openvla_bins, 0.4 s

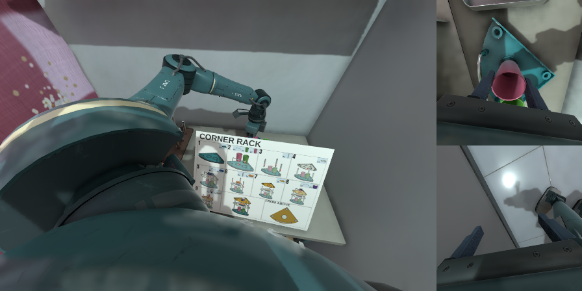R 236 922 413, 3 71 71, -94 -22 26, 110. L 154 -24 694, 0 70 72, 46 -63 62, 57. Base. Head 52 46. Camera 1382, 0 -70 -72

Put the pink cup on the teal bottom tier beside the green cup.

128 128 128 128 128 128 255 127 132 132 128 128 128 125 128 128 128 128 128
